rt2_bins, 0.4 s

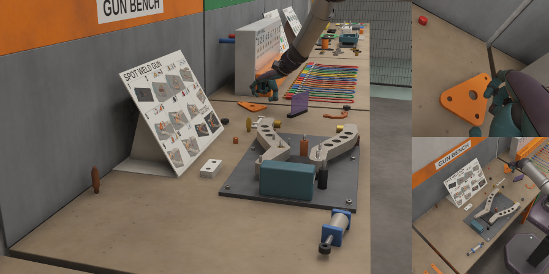R 659 -373 37, 10 -4 -99, 92 -37 11, 30, tips 16 16 107, 16 78 107, 6 43 74, -10 40 66, -21 39 59. Base. Camera 293 1368 487, 31 -90 -32, -95 -32 -1

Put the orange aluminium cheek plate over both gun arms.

0 132 128 124 128 128 128 174 128 128 128 128 128 128 128 128 128 128 128 128 128 128 128 128 128 128
